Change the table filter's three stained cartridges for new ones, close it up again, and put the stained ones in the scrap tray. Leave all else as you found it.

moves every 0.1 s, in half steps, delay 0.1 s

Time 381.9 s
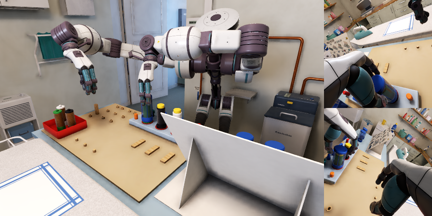C523 R419565462500600500563500422055t521521653i530596655m506595655e421535586 L481582471499600501492498600064t521484654i530400655m505400654e587518458

L499498502498432495500e440498535
L499500502500458496500
L500502500499480497500
hold
L501500503
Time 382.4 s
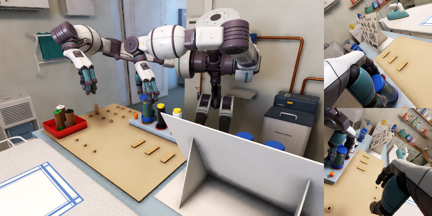C523 R419565462500600500563500422055t521521653i530596655m506595655e421535586 L481581472500600500443500582064t521484654i530400655m505400654e574516466

Lt500499500i500502500m501501500
Lt500495500i500505500m501505500
Li500505500
Lt500495500i500505500m500505500
Lt500496500i500506500m500505500
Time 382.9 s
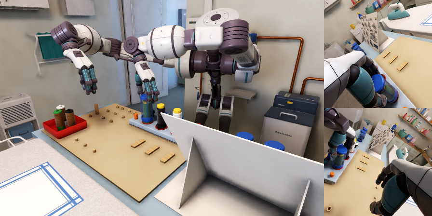C523 R419564462500600500563500422055t521521653i530596655m506595655e421535586 L481581472500600500443500582056t521481654i530404655m506404654e574516466

Lt500501500i500506500
Li500501500m500505501
Lt500494499i500504499m500501500
Lt501482497i500510498m500503499
Lt502472494i500517496m500506497
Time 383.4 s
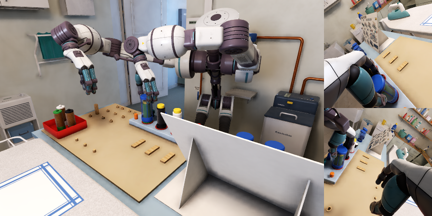C523 R419564462500600500563500422055t521521653i530596655m506595655e421535586 L481581472500600500442500582051t521480654i530408655m506409655e574516466

Lt502471494i500518496m500508498
L500500500500508500500t502471493i500520495m500510497
L500502500500516500500
L500502500502524501500
L502502501502534501500
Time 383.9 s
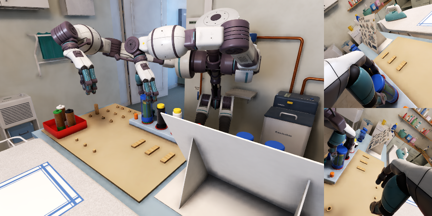C523 R419564462500600500563500422055t521521653i530596655m506595655e421535586 L481582472500600499447501585048t521477653i530409654m506410654e575516465

L502502501500544500500e535490484
L500500500500550500500e542488483
L500500500502556501500e549494475
L503500499501560503500e556500471
L503500499499562502500e560506471
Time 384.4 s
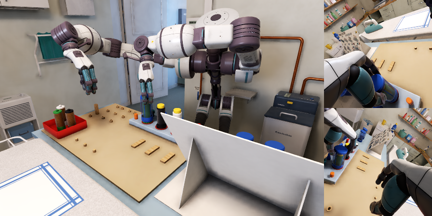C523 R419564462500600500563500422055t521521653i530596655m506595655e421535586 L481582472501600500487500599048t521477653i530409654m506410654e584514461

L502500501500562500500e561512469
L501500498502562501500e563516468
L501500498502562501500e563520468
L503500499501562503500e563528470
L503500499501562503500e563530470
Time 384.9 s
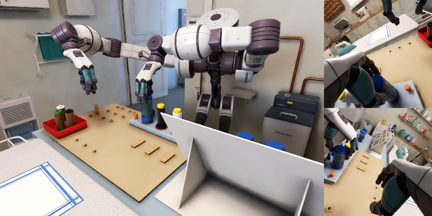C523 R419564462500600500563500422055t521521653i530596655m506595655e421535586 L481582472501600499544500590048t522478653i530409654m506410654e599517453

L501498498502562501500e557534472
L501500498502562501500e551536476
L503498497504562502500e549542477
L502498496504562502500e542546478
L502498496502562501500e529546482
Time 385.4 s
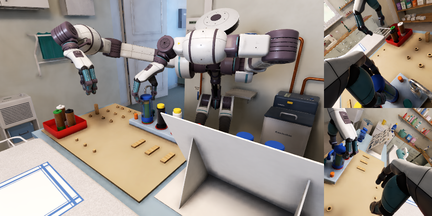C523 R419565462500600500563500422055t521521653i530596655m506595655e421535586 L481582472501600499587500550048t522477653i531409654m506410654e613526446

L501498498502562501500e520550484
L500498496502562501500e510550487
L500498496502562501500e500550489
L500500496502562501500
L500498496503562499500
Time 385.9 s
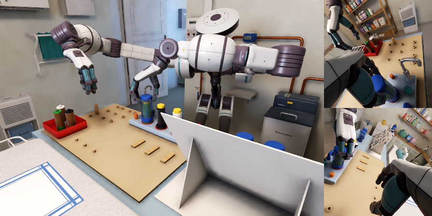C523 R419564462500600499563499422055t521521653i530596655m506595655e421535586 L481582472500600499600500493048t523478653i531409654m506410654e617538443

L500498496503558499500
L500498496503554499500e469538502
L499498497501546498500
L499500497500538500500
L499500497500528500500
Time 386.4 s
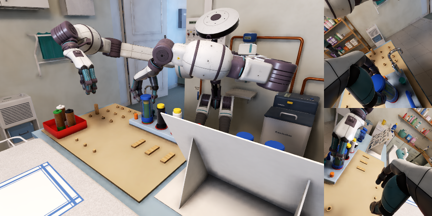C523 R419564462500600500563500422055t521521653i530596655m506595655e421535586 L481582472500600500583500445047t523477653i531409654m506410654e610551442

L499498497501520498500
L499498497501510498500
hold
hold
Lt500485498i499510498m501504499
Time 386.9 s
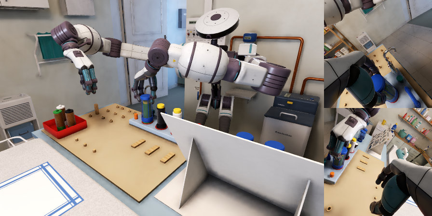C523 R419564462500600500563500422055t521521653i530596655m506595655e421535586 L481582472500600500573500432047t523477653i531409654m506410654e606554443

Lt501500500i500501500m500501500
Lt500501500i500499500m500499500
hold
Lt499500500i500499500m500499500
L501500498t500501500m500499500
Lt499504500i500496500m500495500
Lt499505500i499493500m500492500
Li499493500
Lt499502500i499497500
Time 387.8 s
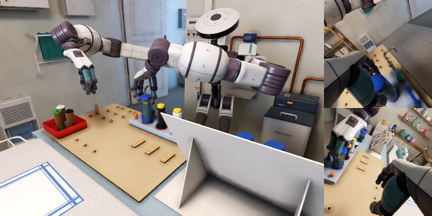C523 R419564462500600500563500422055t521521653i530596655m506595655e421535586 L481582472500600500573500432059t523483653i531403655m506404654e606554443

Lt499500500
Li500501500
L500500500500494500500
L500500500500480500500e517484496
L500500500500464500500e530472495
